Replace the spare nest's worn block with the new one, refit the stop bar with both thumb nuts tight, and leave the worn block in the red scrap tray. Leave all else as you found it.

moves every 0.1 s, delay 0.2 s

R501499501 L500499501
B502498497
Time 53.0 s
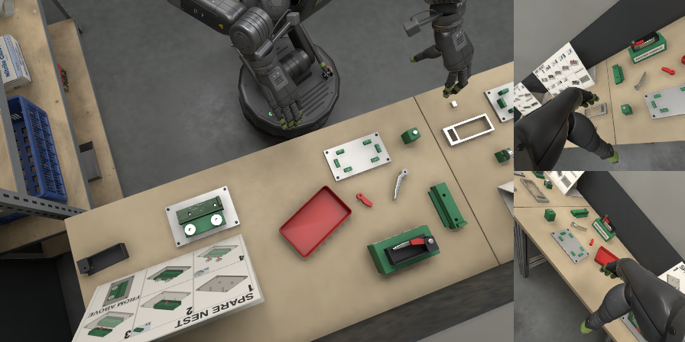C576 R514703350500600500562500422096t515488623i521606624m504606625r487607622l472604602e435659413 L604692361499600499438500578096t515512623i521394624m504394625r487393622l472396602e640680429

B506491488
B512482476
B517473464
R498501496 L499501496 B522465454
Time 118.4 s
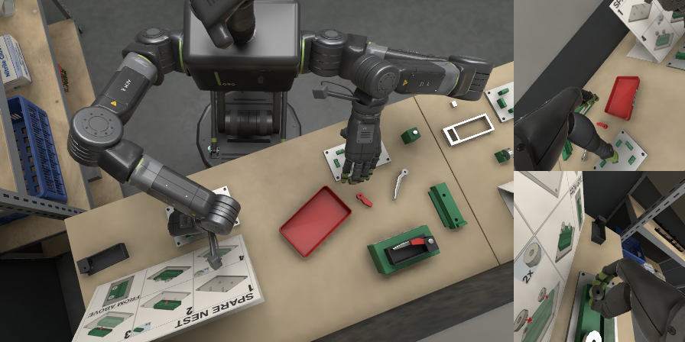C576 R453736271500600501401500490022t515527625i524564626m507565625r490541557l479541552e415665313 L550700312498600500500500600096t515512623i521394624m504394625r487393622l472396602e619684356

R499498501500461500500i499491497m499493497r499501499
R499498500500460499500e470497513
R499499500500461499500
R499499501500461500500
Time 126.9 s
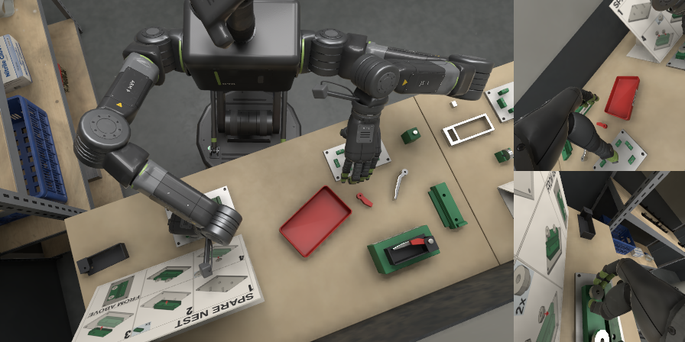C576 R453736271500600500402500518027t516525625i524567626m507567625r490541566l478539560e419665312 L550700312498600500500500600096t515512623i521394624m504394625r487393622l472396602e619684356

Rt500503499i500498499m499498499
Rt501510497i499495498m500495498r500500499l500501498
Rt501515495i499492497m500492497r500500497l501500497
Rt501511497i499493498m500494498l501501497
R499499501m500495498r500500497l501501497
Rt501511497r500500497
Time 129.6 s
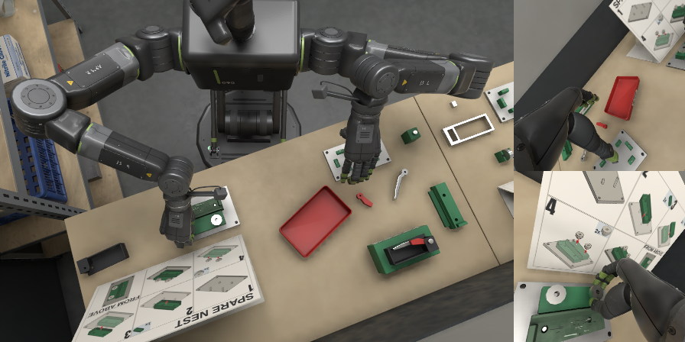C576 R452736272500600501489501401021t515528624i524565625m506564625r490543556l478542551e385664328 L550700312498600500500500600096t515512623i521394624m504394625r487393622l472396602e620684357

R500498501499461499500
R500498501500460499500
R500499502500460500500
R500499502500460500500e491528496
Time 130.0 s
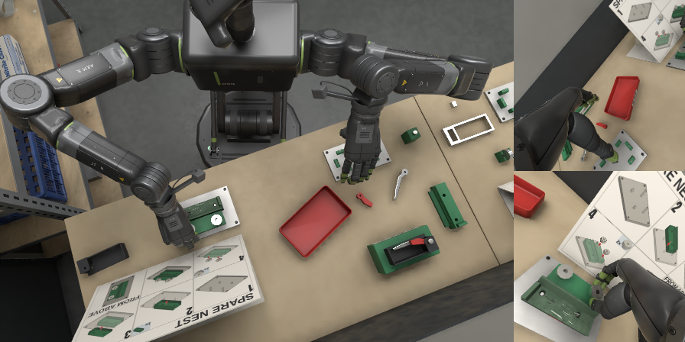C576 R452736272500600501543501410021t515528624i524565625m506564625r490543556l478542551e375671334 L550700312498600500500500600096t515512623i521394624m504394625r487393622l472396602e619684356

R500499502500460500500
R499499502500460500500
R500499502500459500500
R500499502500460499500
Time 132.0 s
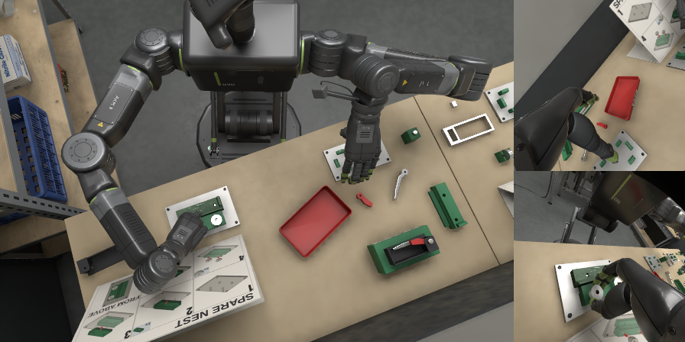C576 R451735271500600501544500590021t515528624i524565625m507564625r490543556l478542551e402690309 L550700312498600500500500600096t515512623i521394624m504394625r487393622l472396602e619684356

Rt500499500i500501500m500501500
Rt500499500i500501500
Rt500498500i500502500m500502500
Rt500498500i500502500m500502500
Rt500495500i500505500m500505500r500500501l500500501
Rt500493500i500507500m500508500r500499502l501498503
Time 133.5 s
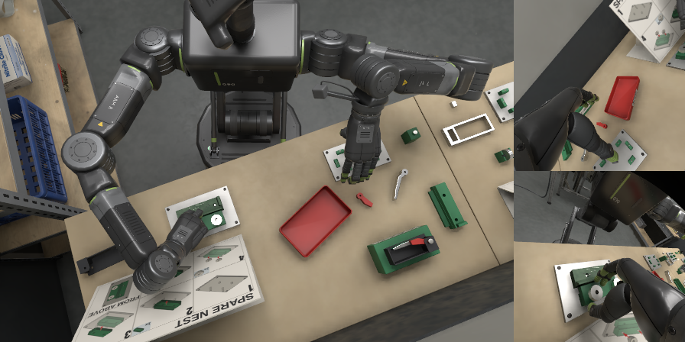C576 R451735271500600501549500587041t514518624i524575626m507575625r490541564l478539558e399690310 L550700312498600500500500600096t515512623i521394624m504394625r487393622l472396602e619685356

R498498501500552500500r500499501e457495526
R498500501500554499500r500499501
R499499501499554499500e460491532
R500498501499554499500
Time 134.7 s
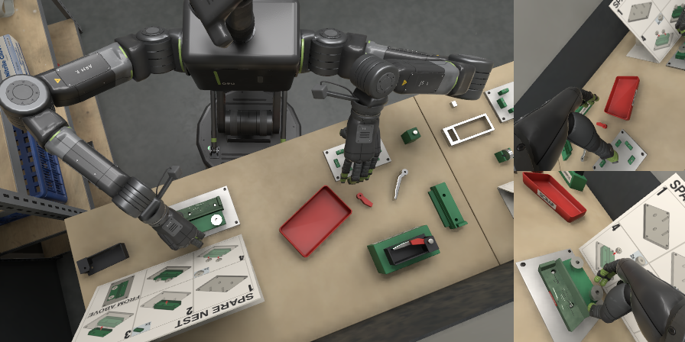C576 R452735272500600500565500424041t514518624i524575626m507575625r490540566l479539560e375669335 L550700312498600500500500600096t515512623i521394624m504394625r487393622l472396602e619684356

R499498500500543500500e512508483
R499500500500550500500
R500497500499553500500
R501499501500554501500e544483474
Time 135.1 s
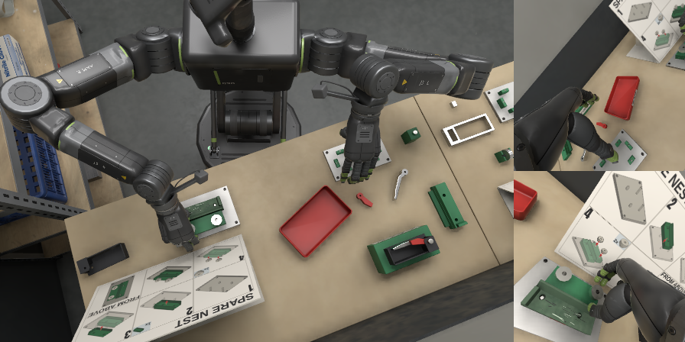C576 R452735273500600501522501403041t514518624i524575626m507575625r490540566l479539560e377671332 L550700312498600500500500600096t515512623i521394624m504394625r487393622l472396602e619684357

R500499501500555501500
R500499501500555501500e549490476
R499499501501555500500e549491480
R499499501501555500500
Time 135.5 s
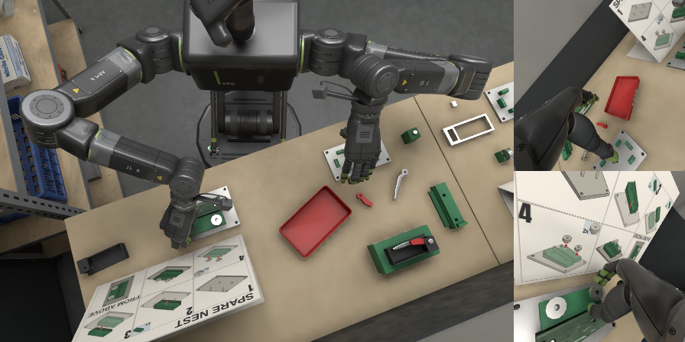C576 R453735272501600500450500413041t514518624i524575626m507575625r490540566l479539560e393666322 L550700312498600500500500600096t515512623i521394624m504394625r487393622l472396602e619684356

R499499501501554501500e540503484
R500500502501554501500e539500488
R500501502500543500500
R500501501500529500500e518502495
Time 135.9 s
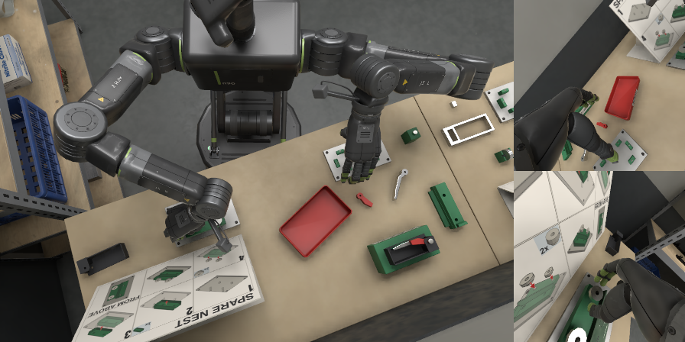C576 R453735271500600500402500481041t514518624i524575626m507575625r490540566l479539560e414665313 L550700312498600500500500600096t515512623i521394624m504394625r487393622l472396602e620684357

R498502501501516500500
hold
R499499501500501500500
hold
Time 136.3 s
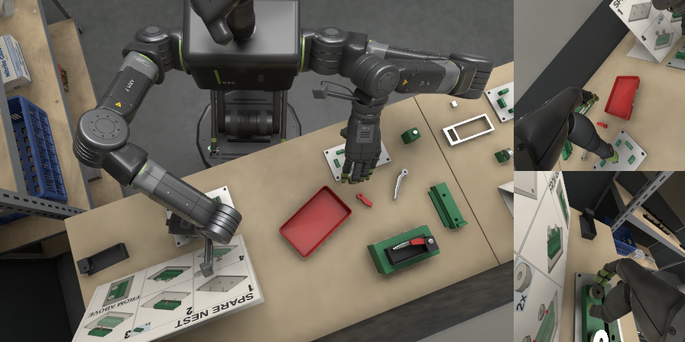C576 R453736271500600500402500518041t514518624i524575626m507575625r490540566l479539560e419666312 L550700312498600500500500600096t515512623i521394624m504394625r487393622l472396602e620684357

hold
Rt501505500i500495500m500495500
Ri500494500
Rt500505500i500494500m500495500
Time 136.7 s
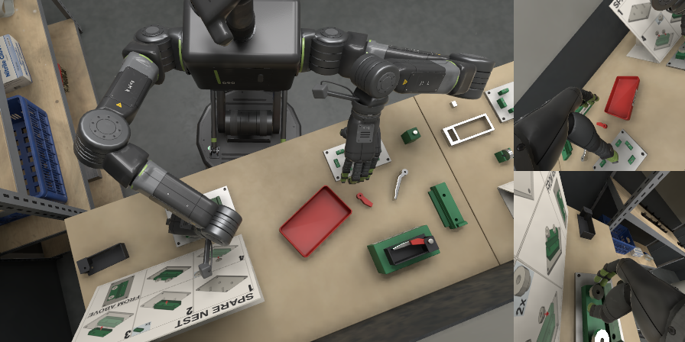C576 R453736271500600500402500519041t514519624i524574626m507575625r490540566l479539560e419666312 L550700312498600500500500600096t515512623i521394624m504394625r487393622l472396602e620684357

Rt500504500i500494500m500495500
Rt500504500i500494500m500495500
Rt500504500i500494500m500495500
Rt500504500i499499500m499500500
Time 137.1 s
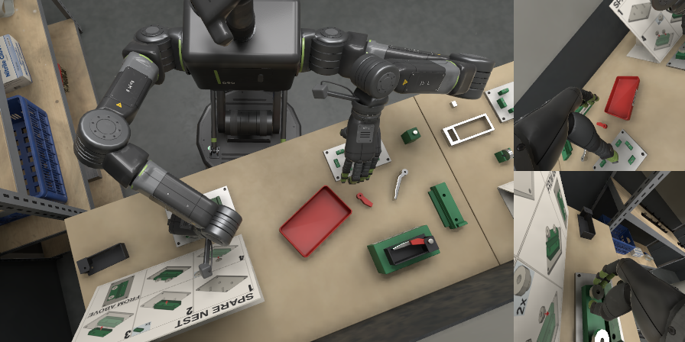C576 R453736271500600500402500518027t515525624i524566626m507568625r490540566l479539560e419666312 L550700312498600500500500600096t515512623i521394624m504394625r487393622l472396602e620684357

Rt500501499i499497499m500498499
Rt501508498i499494498m500495498r500500499l500500499
Rt501514496i499491497m500492497r500500497l500500497
Rt501516496i499490497m499491497
Rr500500497l501500497
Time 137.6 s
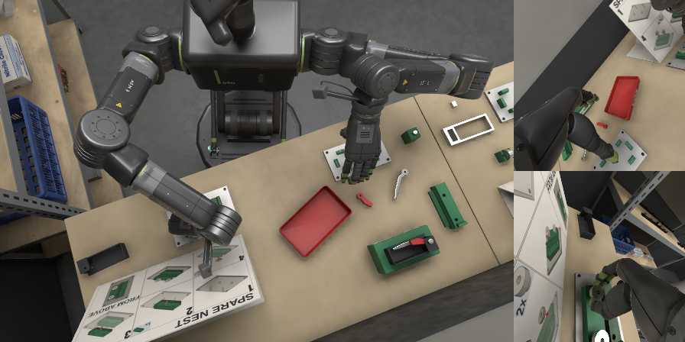C576 R452736271500600500402500518023t515527624i524564626m507566625r490540565l479539559e419666312 L550700312498600500500500600096t515512623i521394624m504394625r487393622l472396602e620684357

Rr500500497
Rr500500497l500500498
Rr500500497l500500498
hold
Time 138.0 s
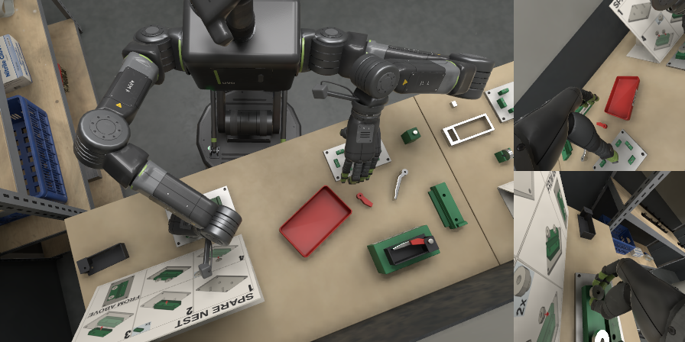C576 R453736271500600500402500518021t515528624i525563625m506565625r490540561l479539555e419666312 L550700312498600500500500600096t515512623i521394624m504394625r487393622l472396602e620684357

R499498501500494500500r500501497l500501498
R500498501500486500500
R500497501499475500500
R500498502499466499500r499501499l500501498
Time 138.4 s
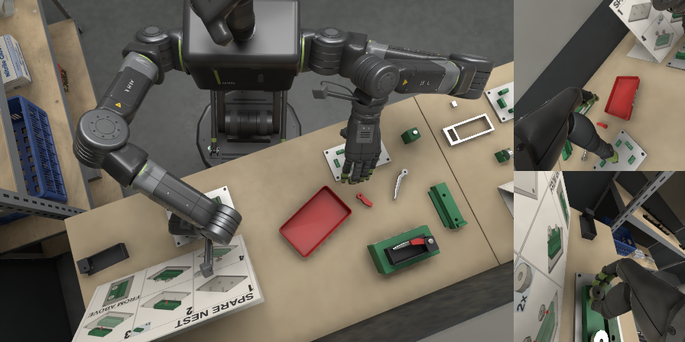C576 R453736271500600501400500510021t516528624i525563625m506565625r491541558l479540553e418665312 L550700312498600500500500600096t515512623i521394624m504394625r487393622l472396602e620684357

R499498502500461499500e480490511
R499498502500461500500
R499498501500461500500t499515496r500501499
R499498501500460500500
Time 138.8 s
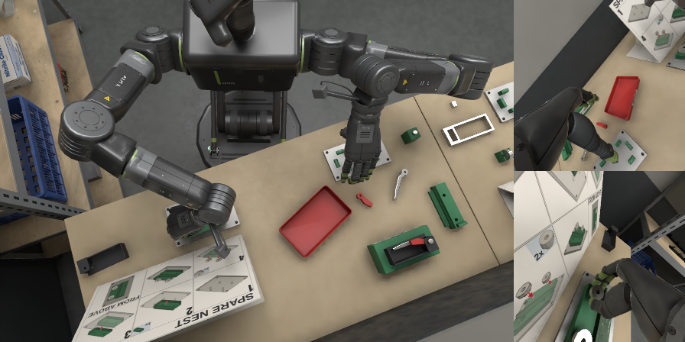C576 R453736271500600500406501467021t516528624i525563625m506565625r490541557l478541551e412662315 L550700312498600500500500600096t515512623i521394624m504394625r487393622l472396602e620684357

R499498501500460500500e469499514
R499498501500461499500
R499498501500461499500e466504517
R499498501499461499500
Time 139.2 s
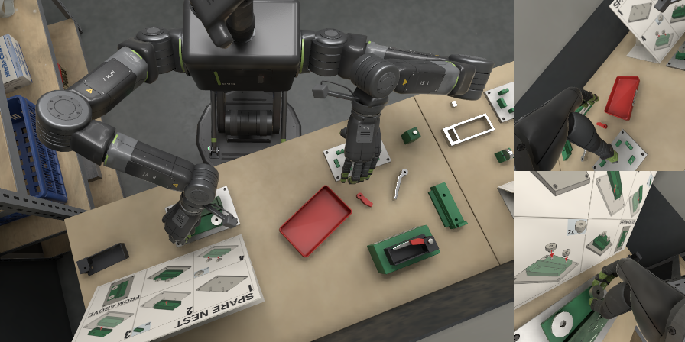C576 R453735272500600501443501418021t516528624i525563625m506565625r490542556l478541551e398662322 L550700312498600500500500600096t515512623i521394624m504394625r487393622l472396602e619684357

R499498501499460500500
R498498501500460500500e466513518
R498498501500460499500
R499498501500461499500
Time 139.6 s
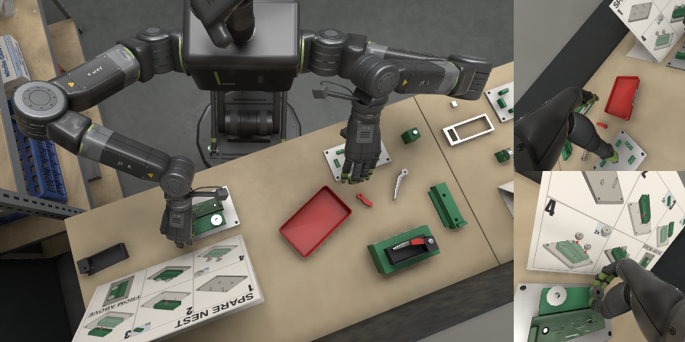C576 R453735272500600501488501401021t516528624i525563625m506565625r490542556l478541551e387664327 L550700312498600500500500600096t515512623i521394624m504394625r487393622l472396602e619684357

R499498501500461499500e478514514
R499499501500460499500t498515495r500501500
R499499501500460499500
R499499500500461499500
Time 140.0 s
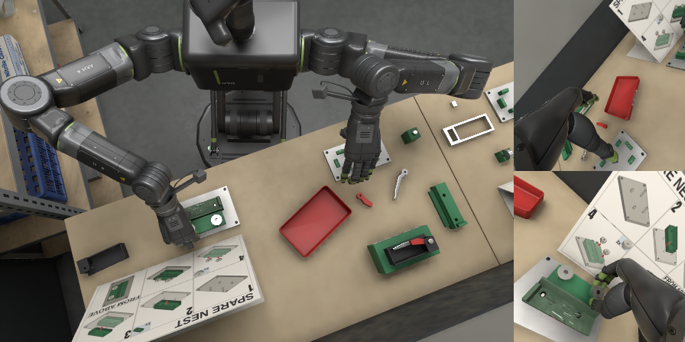C576 R452735272499600501542501409021t516528624i525563625m506565625r490542556l478541551e376670333 L550700312498600500500500600096t515512623i521394624m504394625r487393622l472396602e620684357

R499499500500461499500
R499499500500461499500
R499499500500461499500e505520487
R499499500501460499500
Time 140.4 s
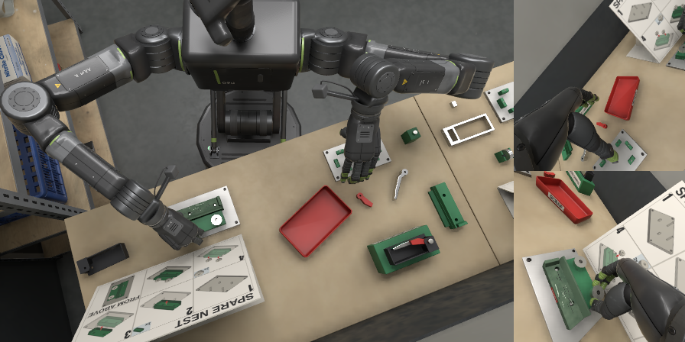C576 R452735272499600500583501445021t514528624i525562625m506565625r490543556l478541551e372678334 L550700312498600500500500600096t515512623i521394624m504394625r487393622l472396602e620684357

R499499500501460499500
R499499500500460499500
R500499500500460500500e525509476
R500499500501460500500
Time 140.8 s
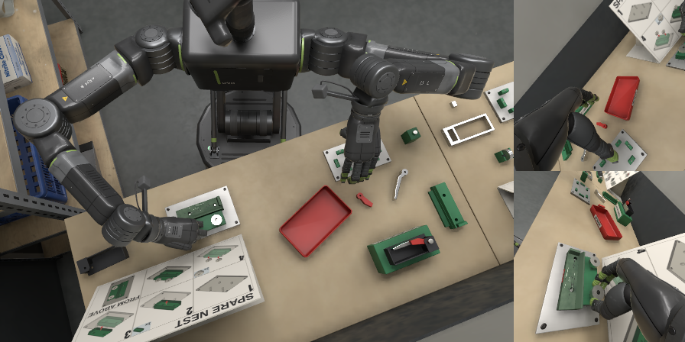C576 R451735272500600500600500497020t515528624i525563625m506565625r490543556l478541551e375686328 L550700312498600500500500600096t515512623i521394624m504394625r487393622l472396602e620684357

R500499500501460500500
R500499500501460500500e534504477
R500499500500460500500
R500499500500461500500
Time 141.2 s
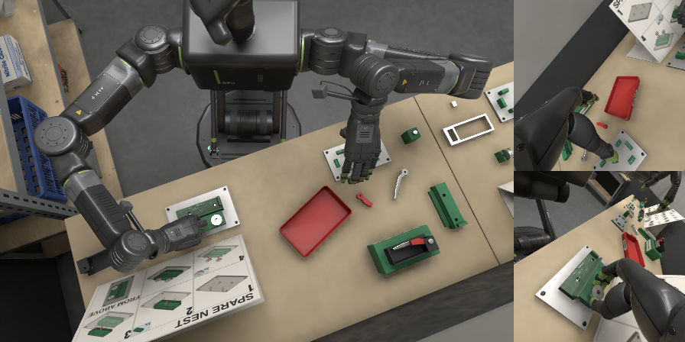C576 R451735272500600500586500550020t515528624i525563625m506565625r490543556l478541551e386690318 L550700312498600500500500600096t515512623i521394624m504394625r487393622l472396602e620684357

R500498500500467500500e531499484
R500497500501474501500
R501496501500484501500
hold
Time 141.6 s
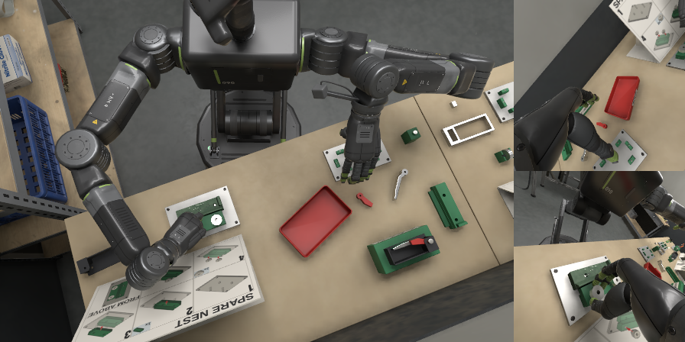C576 R451735271501600500552500585020t515529624i525563625m506565625r490543556l478541551e398690311 L550700312498600500500500600096t515512623i521394624m504394625r487393622l472396602e620684357

R500497501500499500500
hold
hold
Rt500509498i498495499m500495498
Rt500502500i500499500m500499500
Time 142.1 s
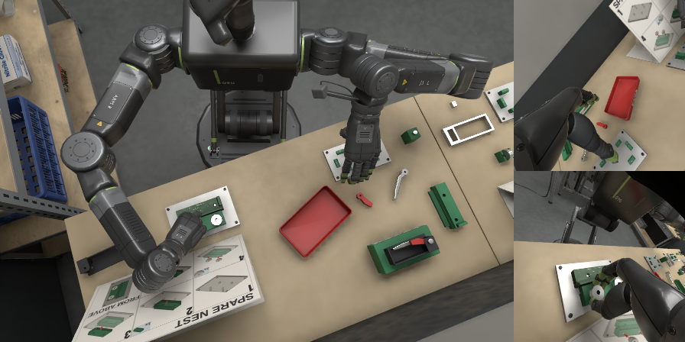C576 R451735271500600500543500590021t515528624i524563625m506565625r490543556l478541551e402690310 L550700312498600500500500600096t515512623i521394624m504394625r487393622l472396602e620684357

Rt500499500i500501500m500501500
Rt500499500i500501500m500501500
Rt500498500i500502500m500502500
R500498501t500498500i500502500m500503500
Rt500493500i500509500m500507500r500499502l500499501
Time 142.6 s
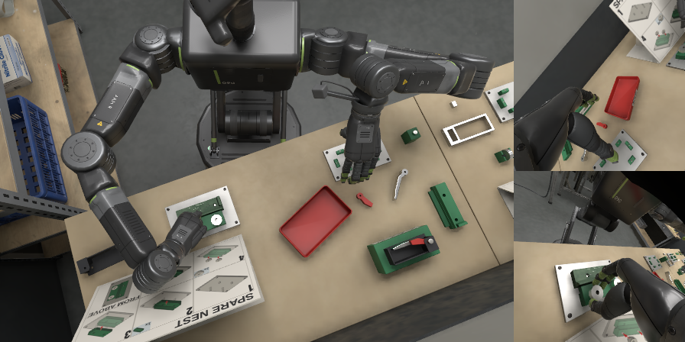C576 R451735271500600500543500590025t515526624i525565626m506567626r490543556l478541551e402690310 L550700312498600500500500600096t515512623i521394624m504394625r487393622l472396602e620684357

Rt500492500i499509500m500507500r500497504l500499503
Rt500495500r500498506l500498506
Rr500499503
Rr500500502
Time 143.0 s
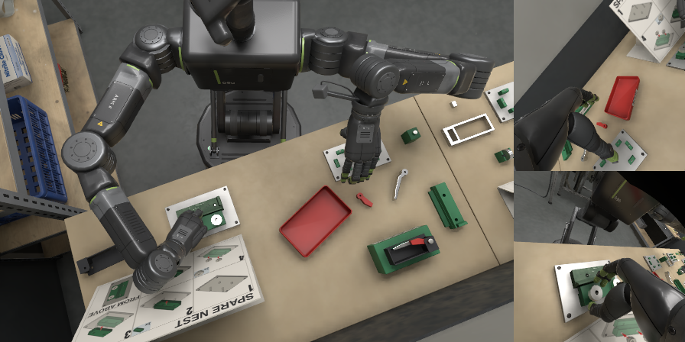C576 R451734271500600500544500590040t515519624i524574626m506574626r490541559l478540553e402690310 L550700312498600500500500600096t515512623i521394624m504394625r487393622l472396602e620684357

Rr500500502l501500502
R499499501500503500500
R499500501500510500500r500500502l501500502
R499501501500521500500r500500502
R499500501500536500500r500500502l500500501e468499515
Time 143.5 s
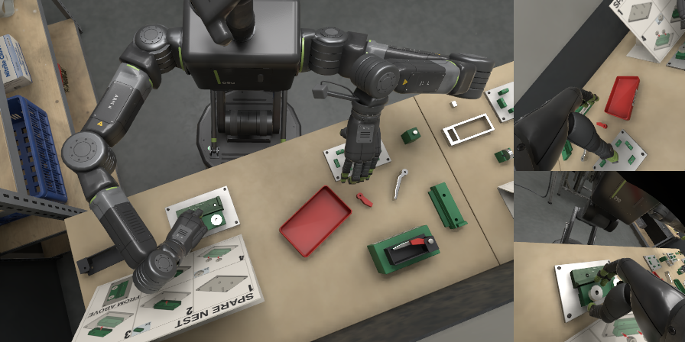C576 R451734271500600500545500589042t515518624i524575626m506575626r490540563l479539558e402690310 L550700312498600500500500600096t515512623i521394624m504394625r487393622l472396602e620684357

R498499501500548500500
R498499501500553500500e456495528
R499497501499554499500
R500498502499555499500e463487533
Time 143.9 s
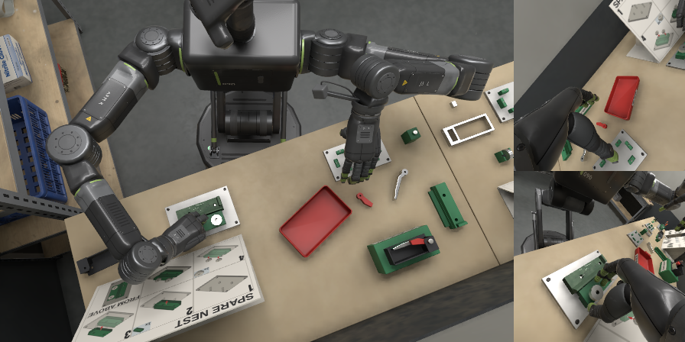C576 R451735271499600501585501553042t515518624i524575626m506575626r490540566l479539559e386689318 L550700312498600500500500600096t515512623i521394624m504394625r487393622l472396602e619684356

R500499502499554499500
R500498501499549499500
R500500501500546499500e487474522 Le499500499
R500499500500543500500
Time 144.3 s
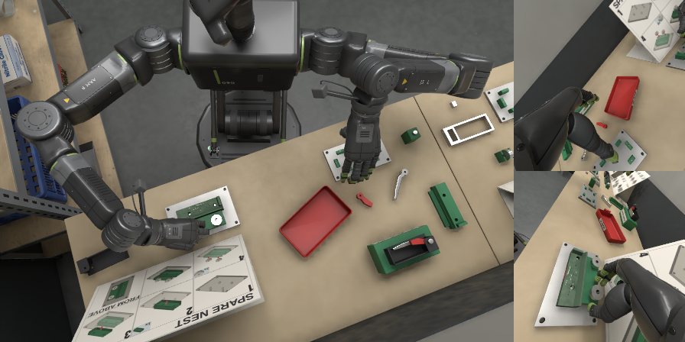C576 R451735272499600501599501490042t515518624i524575626m506575626r490540566l479539559e376685327 L550699313498600500500500600096t515512623i521394624m504394625r487393622l472396602e620684357

R500498501500540500500
R500498502499538500500
R500499502500538500500e507485501
R501499501500539500500e505500494
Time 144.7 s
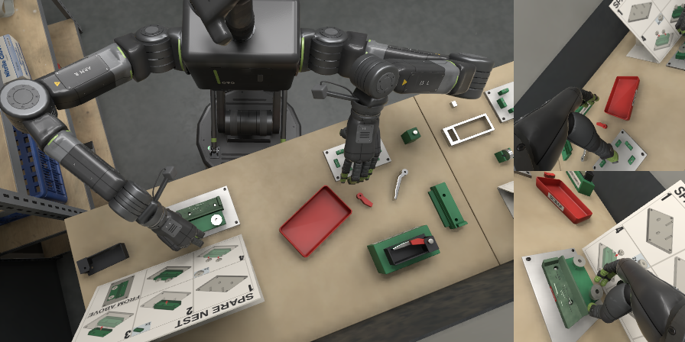C576 R451735272500600501572501430042t515518624i524575626m506575626r490540566l479539559e374672335 L550700312498600500500500600096t515512623i521394624m504394625r487393622l472396602e620684357

R500499500500541500500e507512486
R500498499499546500500
R500499500500551500500
R501498501500554500500
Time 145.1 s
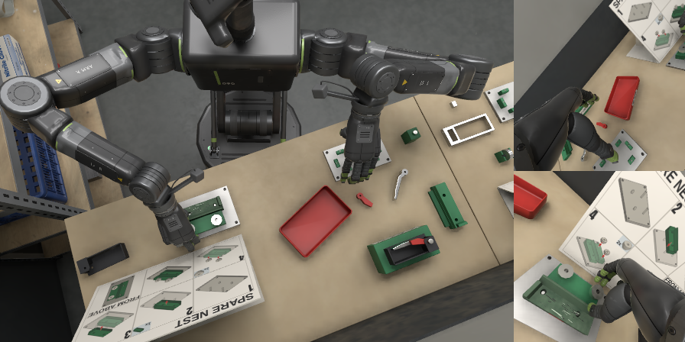C576 R452735272500600501524501403042t515518624i524575626m506575626r490540566l479539559e377673331 L550700312498600500500500600096t515512623i521394624m504394625r487393622l472396602e619684356

R500498501500555501500
R500499501500555501500e548489474
R500499501501555501500e550487478
R499499502501555501500
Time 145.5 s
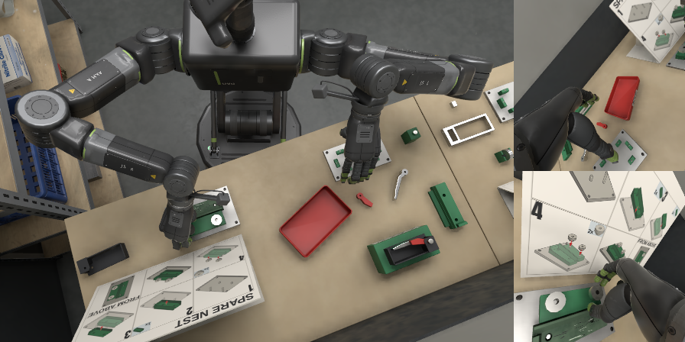C576 R453735272501600500452501412042t515518624i524575626m506575626r490540566l479539559e394668320 L550700312498600500500500600096t515512623i521394624m504394625r487393622l472396602e619684356

R499499502501555501500e543498483
R500500502501554500500e542496488
R500500501501551500500e540492493
R499500501500538501500e529494496
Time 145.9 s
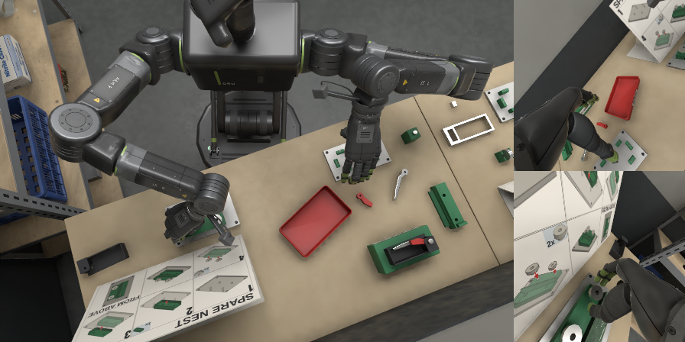C576 R453735271501600500405501470042t515518624i524575626m506575626r490540566l479539559e411665314 L550700312498600500500500600096t515512623i521394624m504394625r487393622l472396602e620684357

R499499501500524500500
R499500502500511500500
hold
hold
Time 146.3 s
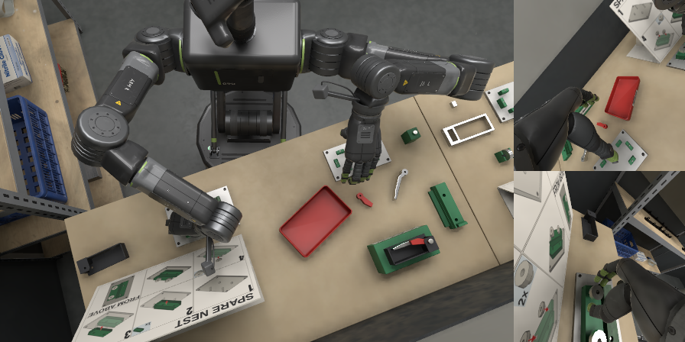C576 R453735271500600500401500515042t515518624i524575626m506575626r490540566l479539559e419664313 L550700312498600500500500600096t515512623i521394624m504394625r487393622l472396602e619684357

R499499500500500500500
hold
Rt500501500i500497499m500498499
Rt500505500i500494499m500494499
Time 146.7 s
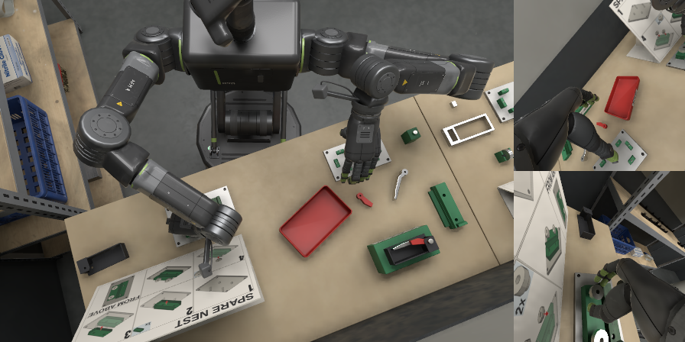C576 R453735271500600500402500519042t515518624i524575626m506575626r490540566l479539559e419665312 L550700312498600500500500600096t515512623i521394624m504394625r487393622l472396602e620684357

Ri500495500
Rt500505500i500496500m501495500
Rt500504500i500496500m501496500
Rt500504500i500495500m500496500
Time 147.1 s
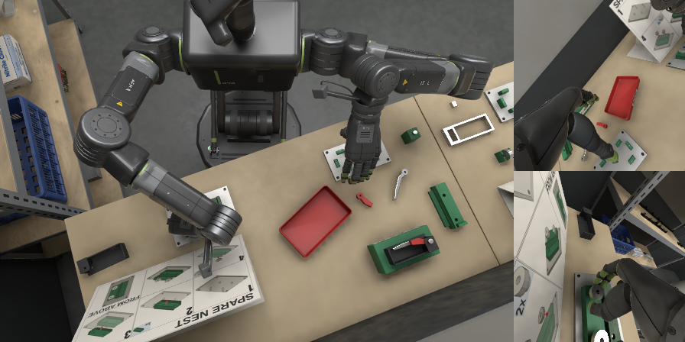C576 R453735271500600500402500519032t515523624i524569625m506570625r490540566l479539559e419665312 L550700312498600500500500600096t515512623i521394624m504394625r487393622l472396602e620684357

Rt500504500i500496500m500496500
Rt500501500i500496500m500496500
Rt500502500i500499500m500499500
Rt501509498i499497499m500497499r500500499l500500499
Rt501516496i499494498m499495498r500500497l500500497
Rt502518495i499492498m499493497l501500497
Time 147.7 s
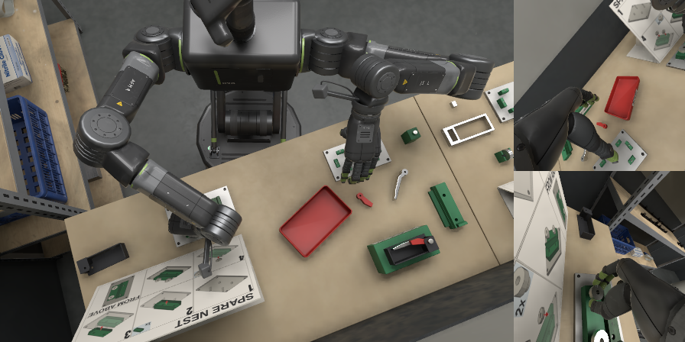C576 R452735271500600500402500519025t515525625i524565626m507565625r490540566l479539559e419665312 L550700312498600500500500600096t515512623i521394624m504394625r487393622l472396602e620684357

Rt502518495i499491498m500492497r500500497
Rr500500497l501501498
Rm500492497l500500498
Rr500500497l500500498
R499499501l500500498
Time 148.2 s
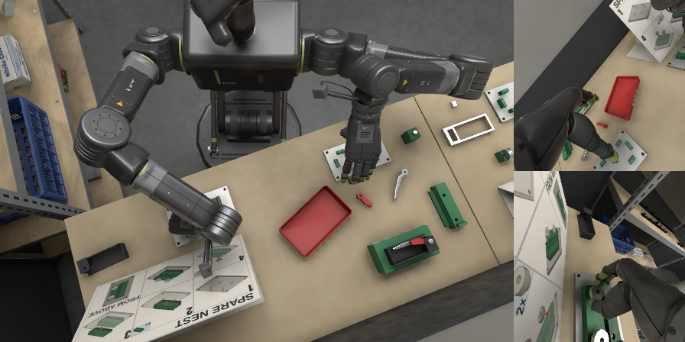C576 R453735271500600500402500519022t515528624i524564626m507564625r490540562l479539556e419665312 L550700312498600500500500600096t515512623i521394624m504394625r487393622l472396602e620684357

Rr500501497l500501498
R499499501500498500500
R499499501500491500500
R499498501500482499500t502517495r499501499l500501499
R499498501500471499500t501512497i499493498m500495498e488490508
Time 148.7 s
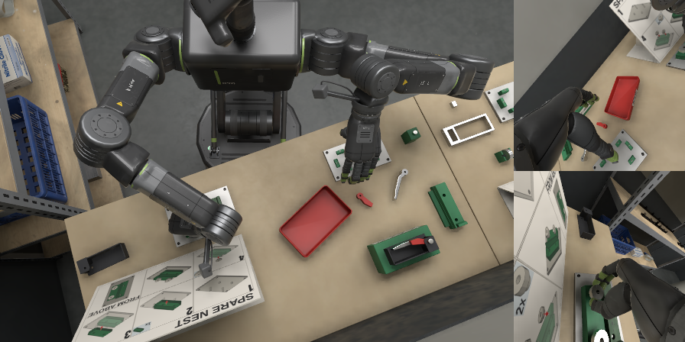C576 R453735271500600500401500516022t515528624i524564626m506564625r490541558l479540552e419664313 L550700312498600500500500600096t515512623i521394624m504394625r487393622l472396602e620684357

R499498501500464500500r500501499l500501499
R499498501500461500500r500501499l500501499
R499498500500461500500
R499498500499461499500e473494513
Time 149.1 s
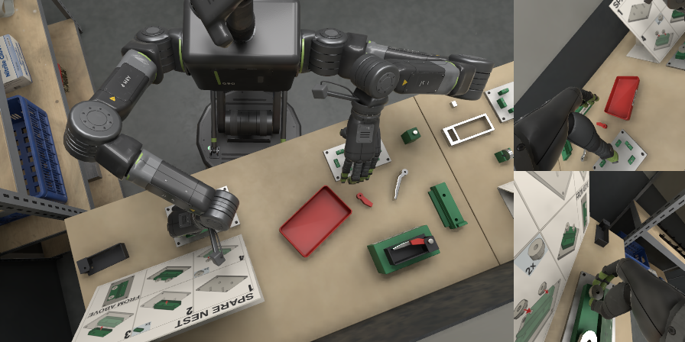C576 R453735271500600500402500482022t515527624i524564626m506564625r490542557l478541552e414661315 L550700312498600500500500600096t515512623i521394624m504394625r487393622l472396602e619684356

R500499501499461499500t501513497
R499499501500461500500t502515496m500494498
R499499501500460500500t502517495i498491497m499493497
R499499501500461499500t502518495e465506517
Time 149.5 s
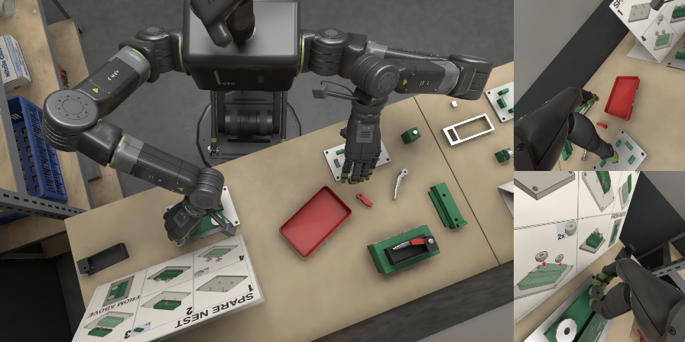C576 R453735271500600500426500433022t515527624i524564626m506564625r490542556l478542551e404659320 L550700312498600500500500600096t515512623i521394624m504394625r487393622l472396602e619684357

R499499501500461499500
R499498501500461500500
R499498501499461500500e468513517
R499499501499461499500
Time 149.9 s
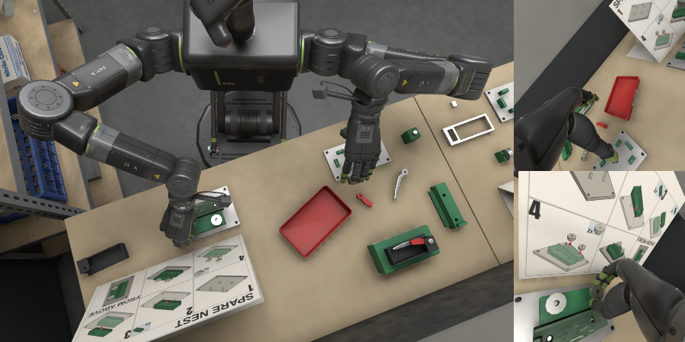C576 R453735272500600501473501404021t515528624i523564625m506564625r490542556l478542551e390662326 L550700312498600500500500600096t515512623i521394624m504394625r487393622l472396602e619684357

R499499501500461499500
R499500501500461500500
R500499501500460500500
R500499501500461499500e487523503
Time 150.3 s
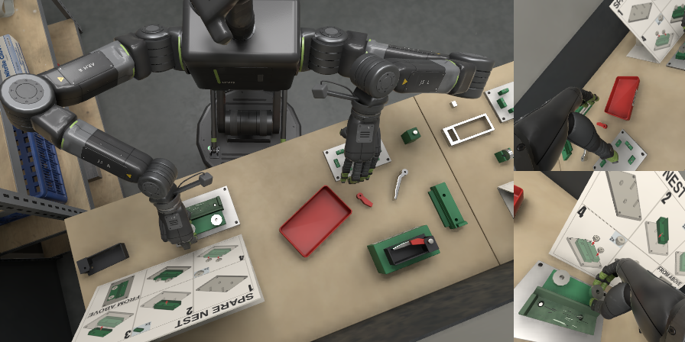C576 R452735272500600501534501406021t515528624i523564625m506564625r490542556l478542551e376670334 L550700312498600500500500600096t515512623i521394624m504394625r487393622l472396602e620684357

R500499501500460499500
R499499501499460500500
R500498501499460500500
R500499501500460500500
